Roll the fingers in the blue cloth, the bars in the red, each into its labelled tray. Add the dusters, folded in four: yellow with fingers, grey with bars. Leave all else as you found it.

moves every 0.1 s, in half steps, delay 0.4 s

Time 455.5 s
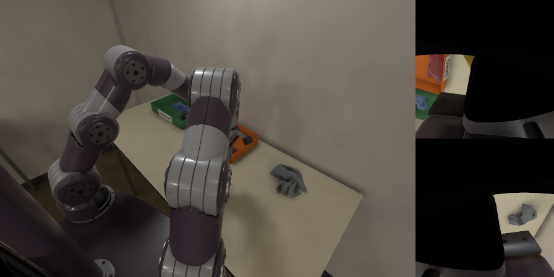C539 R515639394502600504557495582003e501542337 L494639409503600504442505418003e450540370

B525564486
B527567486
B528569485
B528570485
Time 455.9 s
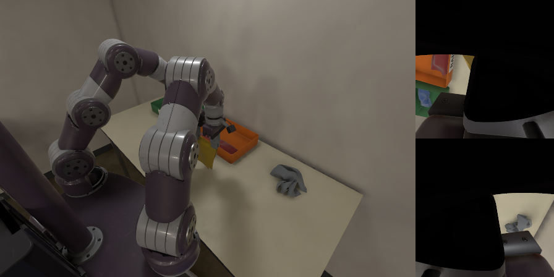C539 R502639414503600504560495580003e484542359 L482639430503600504439505421003e434540396

B528571484
B529572484
B529572484
B528570485
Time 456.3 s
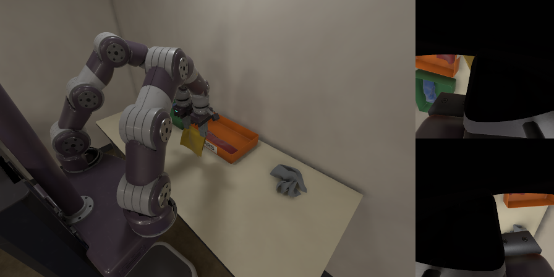C539 R491639432503600504563495578003e472542376 L471639449503600504436505423003e424540414

B529571485
R501498498 B528570485
B527568485
B527567485
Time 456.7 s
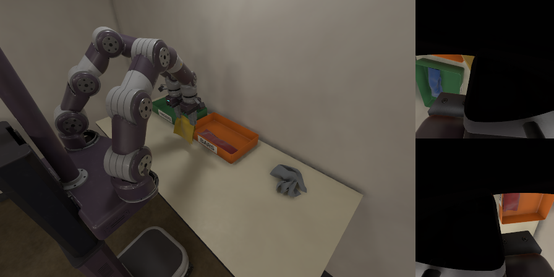C539 R476639459503600503567495574003e453542407 L457639477503600504433505426003e406540447

B525563486
B524561487
B523559487
B522555488
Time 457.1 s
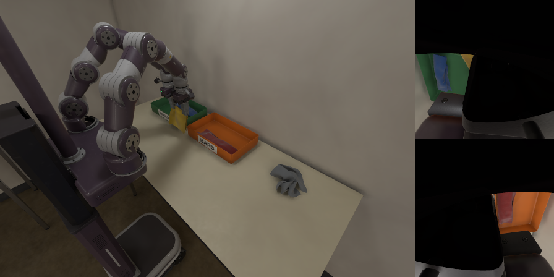C539 R466639480503600503570496572003e442542426 L447639498503600503430505429003e397540467

B520551489
B519547490
B517543490
B516539491
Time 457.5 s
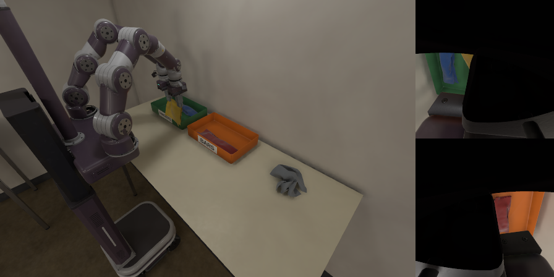C539 R456639501503600503572495569003e431542448 L439639520504600503427505432003e387540491

B513534493
B511529494
B509523495
B507518496
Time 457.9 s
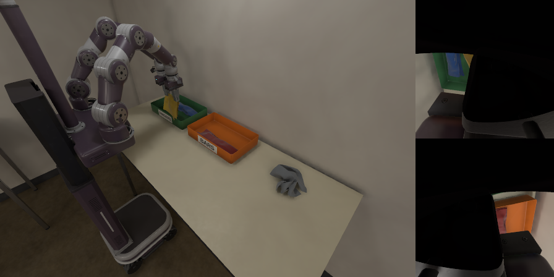C539 R449639518503600503574495567003e422542465 L432639538504600503425505434003e380540510

B505513497
B503508498
hold
hold
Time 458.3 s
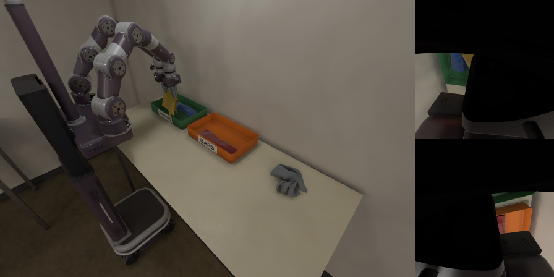C539 R445639530504600503576495565003e417542478 L428639550504600503424505436003e376540524

hold
hold
hold
hold
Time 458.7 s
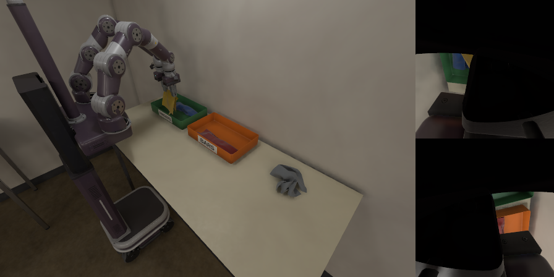C539 R444639532503600503576496565003e416542480 L428639552504600503423505436003e375540526

hold
hold
hold
hold
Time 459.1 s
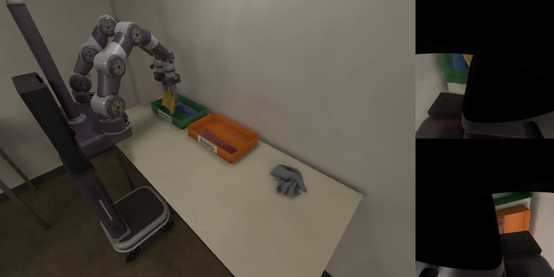C539 R444639532503600503576495565003e416542480 L428639551504600503423505436003e375540526

hold
hold
hold
hold
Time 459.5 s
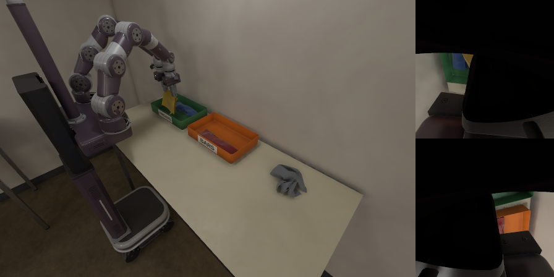C539 R444639532503600503576495565003e416542480 L428639551504600503423505436003e375540526

hold
R522504518503498495500 L521504516503498495500
R544510537508498492500 L541510534508498492500
R552516545509498490500 L550514545509498490500
R551518543509498488500 L548516544509496488500
R543518539509498488500 L541518540509496488500
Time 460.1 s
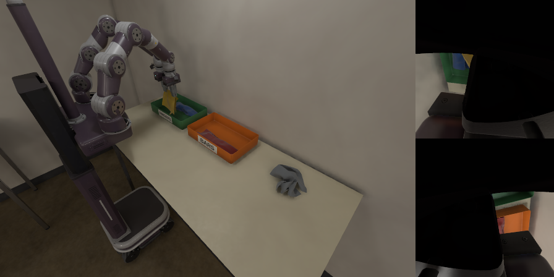C539 R445639532504600503576495565003e416542480 L428639552504600503423505436003e375540526

R538518535511498489500 L538520535511498489500
R537522531509498490500 L535522532509498490500
R536526528506498491500 L533526532508500492500
R533530530506500493500 L529528531506500493500
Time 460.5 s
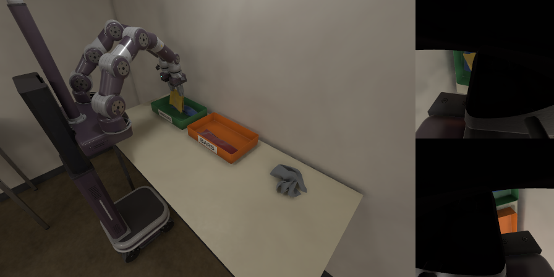C539 R456643541511599509574486565003e420547484 L439643561511599509426514435003e380546529

R530532529506500493500 L525530530506500493500
R523532521506500493500 L520532524506500493500
R513530512506500493500 L512534516506500493500
R502530501502500499500 L501532502502500499500
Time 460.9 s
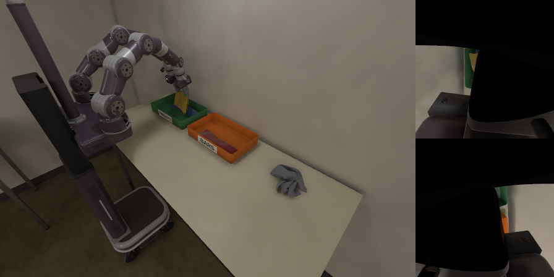C539 R463648548516598515572478565003e424554489 L446648568516598515427522435003e384552532

R492532490498500501500 L492532492497500503500
R486532484495500505500 L485532486497500505500
R482530483495500505500 L479532484497500505500
R480526480495500505500 L478528482495500505500
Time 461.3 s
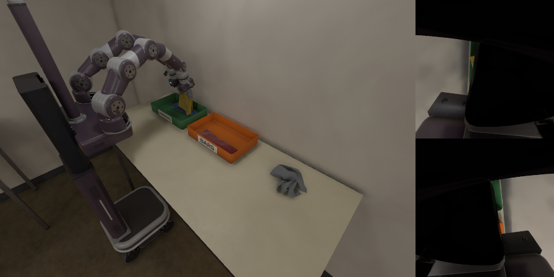C539 R468655553520596518572473564003e426560492 L450655573520596518428527436003e388559535

R479524480495500505500 L479522480494500507500
R477522479495500505500 L479520480497500505500
R477520479495500505500 L477520479497500505500
R477520477497500505500 L477520477495500505500
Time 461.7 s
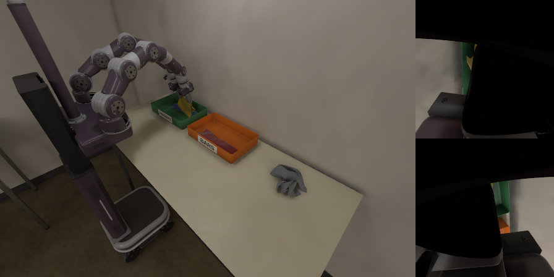C539 R465662550516598515572478565003e427563493 L447662570517597515427522435003e389562536

R477522477497500505500 L477520477495500505500
R477524477497500505500 L477522479497500505500
R477526477495500503500 L475524479
R478528475497500503500 L475528477497500503500
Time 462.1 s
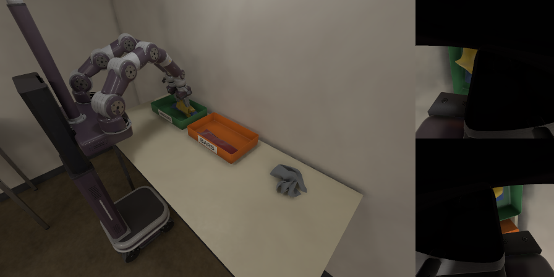C539 R461666546513599511573483566003e427564494 L443667566513598512427517434003e390563535

R476528475497500503500 L473530476497500503500
R478528475497500503500 L475530477497500503500
R478528475497500503500 L475528477497500503500
R478526475497500503500 L477524479497500503500
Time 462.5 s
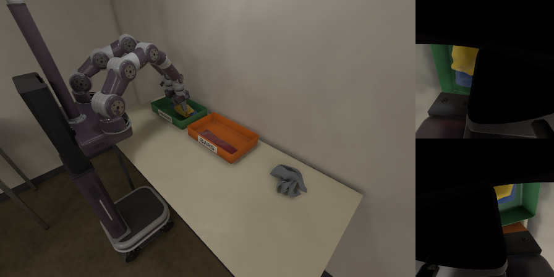C539 R456673541509599509574487566003e426566494 L438673561510599509426513434003e390564535

R479524478498500501500 L477524479497500503500
R479524480497500503500 L476524481497500503500
R480522482497500503500 L478524482497500503500
R482522483 L480522482
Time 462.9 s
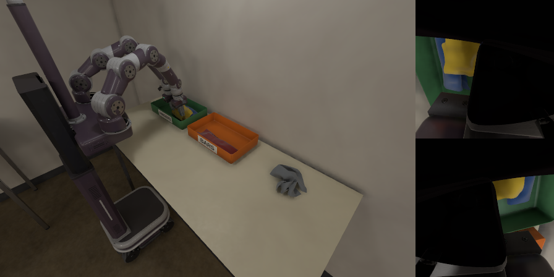C539 R452678537507599507574490567003e426567494 L434678557508599507426510433003e391565534

R484520483498500501500 L481518485497500503500
R484516483498500501500 L481516485
R486514484498500501500 L483514487
R487512486 L486512490
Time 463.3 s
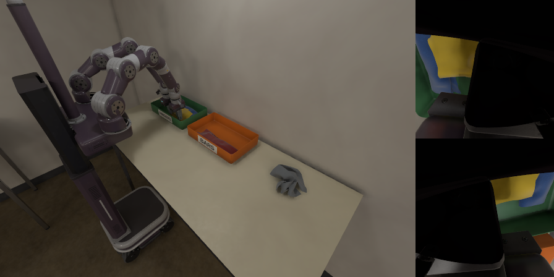C539 R447684533505600505574493567003e425569495 L430684553506600505426507433003e392567534

R490508491 L489508493499502502500
L493506494
R499500498 L495506497
hold
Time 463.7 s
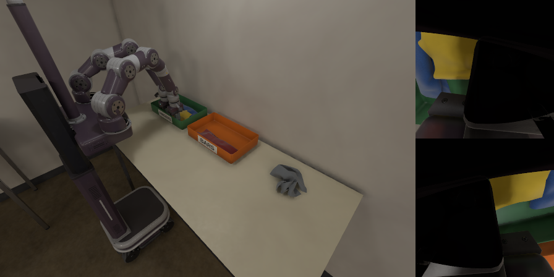C539 R445687530504600504574494567003e425570496 L427687550505600504426506433003e393569533

hold
hold
R499498498500500500507 L494504498499498502514
R499496498500500500509 L494502498499498502509
R497496497498500501500 L497500497499500502500
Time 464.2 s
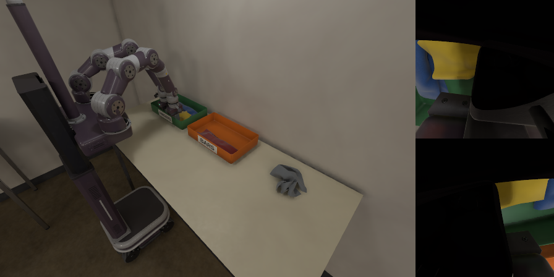C539 R444688530504600504574495567003e425571496 L426687549504600504425506434003e393569533

R495494495 L497494497
R495494495498500501500 L495494495499500502500
R495492495 L493494494498500501500
R495488495499500502500 L495488495
R495484495499500502505 L495482497499500502505
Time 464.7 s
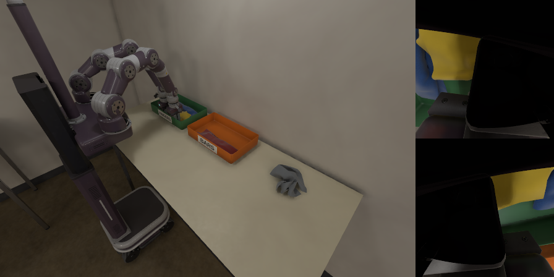C539 R444688529503600503574495567012e425571496 L426688549503600503426505433012e393569533

R497478497 L497476497499500502500
R497472497 L497472497498500501497
R498462499498500501500 L497464497
R498458499 L498458499499500502500
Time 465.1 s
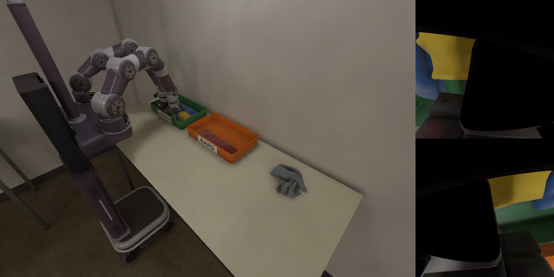C539 R443686528502600502574497567012e424569495 L425686548502600502426503433013e392567533

R500454500498500501500 L500452500499500502500
R502450499499500502504 L499450502497500503507
R510448492499500502500 L492450512
R519448484499498502507 L485450525499498502511
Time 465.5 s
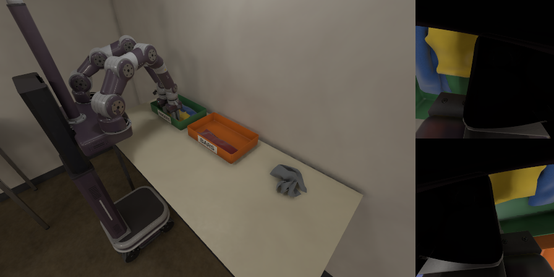C539 R443681528501600501574498567017e424565494 L424681548502600501426502433014e391564532

R527452476 L473452540
R535454470498496499504 L466456549500496500505
R530464473498496499500 L467464545
R522474479 L475474533500498500500
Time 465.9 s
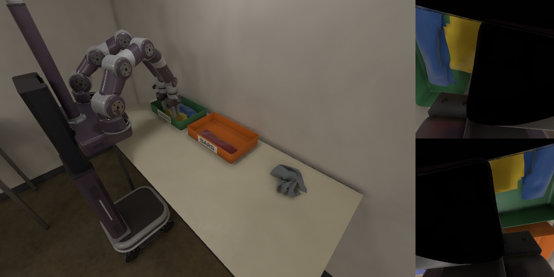C539 R444671528500600501574499567021e423558490 L424671549500600500426500433021e387557532

R512486487 L485486519
hold
hold
R498498499
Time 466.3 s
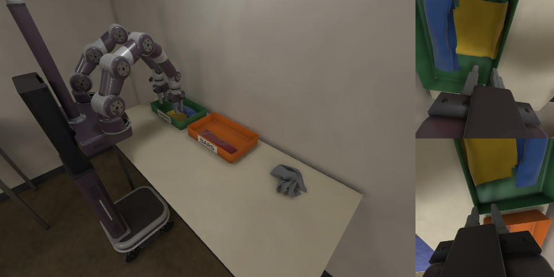C539 R450662523500600500573500569030e425552484 L418662558500600500427500431030e380551535

L499498498
hold
hold
B500499500
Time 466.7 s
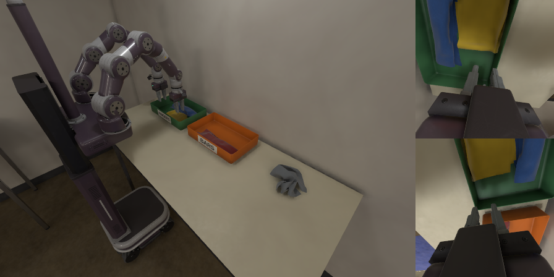C539 R452660521500600500573500569030e425551483 L416661561500600500427500431030e379550536

B500495500
B500488500
B500481500
B499475500
B499468500
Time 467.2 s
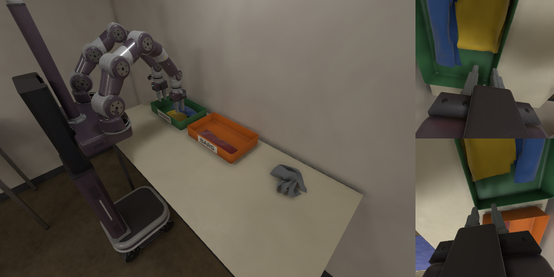C539 R452660521500600500573500569030e425551483 L417661561500600500427500431030e379550536

B499462501
B499456501
B499452500
B499447500
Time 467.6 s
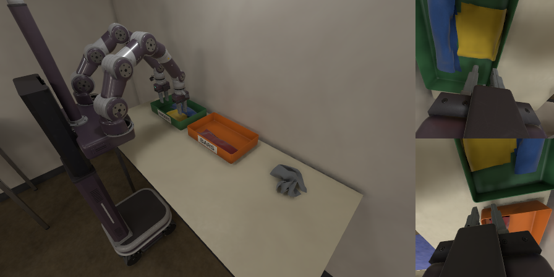C539 R459660514500600500573500569030e432551475 L424661553500600500427500431030e386550528

B499441501
B498437501
B498434500
B498430500
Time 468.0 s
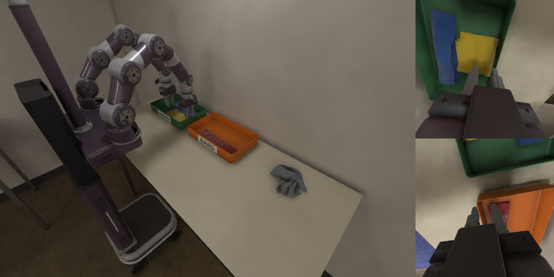C539 R470660501500600500572500569030e442551465 L435661541500600500428500431030e395550518

B498429501
B498426501
B498424501
B498424500
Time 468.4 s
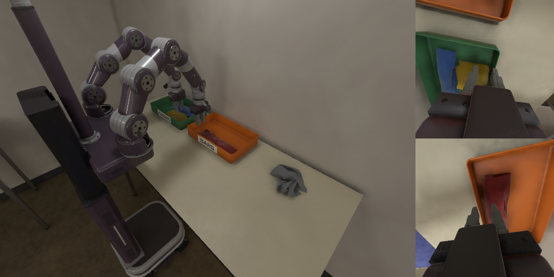C539 R491660479500600500572500569030e464551440 L455661518500600500428500431030e417550493

B498423500
B498424501
B498424501
B498426501
